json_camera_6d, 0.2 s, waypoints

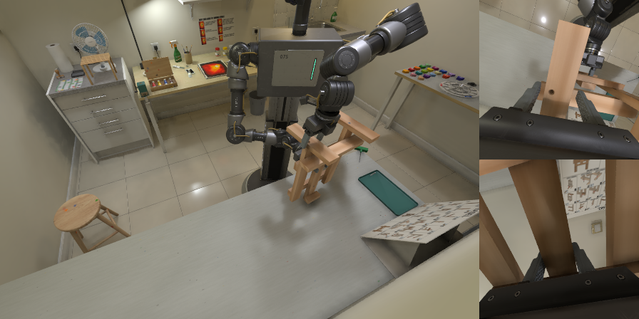R 359 34 956, 50 61 -61, 86 -38 33, 48. L 262 -67 784, -6 58 81, 86 -38 34, 68. Base. Camera 975, -2 -69 -73
{"right": {"position": [0.359, 0.034, 0.956], "rotation": [0.029, 0.698, 0.716, 0.864, -0.378, 0.333], "gripper": 0.048}, "left": {"position": [0.262, -0.067, 0.784], "rotation": [-0.506, -0.717, 0.479, 0.861, -0.380, 0.340], "gripper": 0.068}, "base": [0.000, 0.000, 0.000]}

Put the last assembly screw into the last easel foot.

{"right": {"position": [0.359, 0.037, 0.960], "rotation": [0.020, 0.690, 0.723, 0.865, -0.375, 0.334], "gripper": 0.038}, "left": {"position": [0.262, -0.066, 0.784], "rotation": [-0.505, -0.718, 0.479, 0.861, -0.379, 0.340], "gripper": 0.068}, "base": [0.000, 0.000, 0.000]}
